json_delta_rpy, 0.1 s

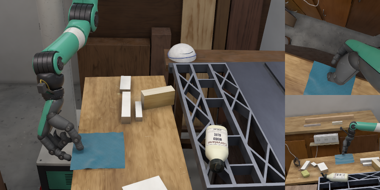R 63 -706 5, 68 -35 -65, -71 -7 -71, 17, tips 22 32 152, 23 85 154, 9 54 93. Camera 256 -1467 718, 1 83 -56, 100 0 2

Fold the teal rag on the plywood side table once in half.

{"arm": {"grip": 0.20}}
